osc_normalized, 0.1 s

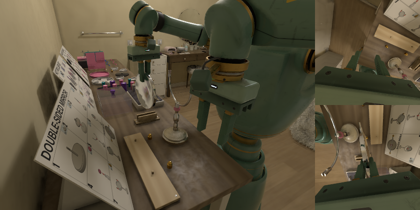R 504 -141 265, 0 0 -100, 99 15 0, 12. L 492 223 254, 0 0 -100, 16 -99 0, 45. Camera 721 429 459, -39 -80 -45, -90 43 2

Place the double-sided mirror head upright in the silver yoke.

[-0.087, 0.071, 0.082, -0.012, 0.004, -0.099, 1.00, 0.000, 0.000, 0.000, 0.000, 0.000, 0.000, 0.19]
